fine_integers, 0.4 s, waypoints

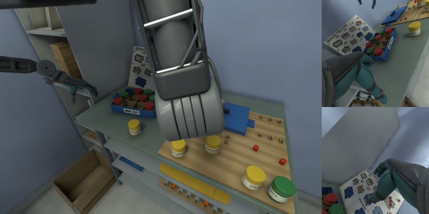R 462 -137 267, 58 45 -68, 53 43 73, 67, tips 15 6 125, 24 88 125, 6 87 126, -10 40 66. L 303 246 114, 0 0 -100, -71 71 0, 96, tips 15 12 123, 21 -106 124, 4 -106 125, -13 -107 122. Base. Camera -242 -350 532, 77 23 -59, 26 -97 -5
46229,-13717,26733,11295,23358,10091,6672,1507,571,12470,2398,8761,12544,598,8725,12555,-979,4023,6603,30294,24618,11381,-12036,29012,33,9600,1505,1199,12309,2110,-10567,12423,397,-10621,12530,-1254,-10690,12154,0,0,0

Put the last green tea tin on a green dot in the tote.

46220,-26834,27000,14939,19331,8365,6692,1512,579,12472,2389,8834,12541,675,8806,12551,-978,4023,6613,30288,24607,11384,-12038,29009,37,9600,1504,1197,12309,2111,-10565,12424,396,-10618,12530,-1255,-10691,12154,-3,2,2
